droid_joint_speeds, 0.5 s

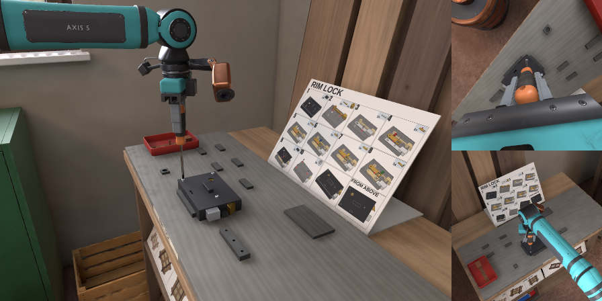R joints -3 1 92 0 87 34, 664 35 207, 0 0 -100, 51 86 0, 33. Camera 464 -708 478, 37 84 -41, 92 -40 0

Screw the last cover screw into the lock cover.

[0.00, 0.00, 0.00, 0.00, -0.01, 1.47, 0.79]
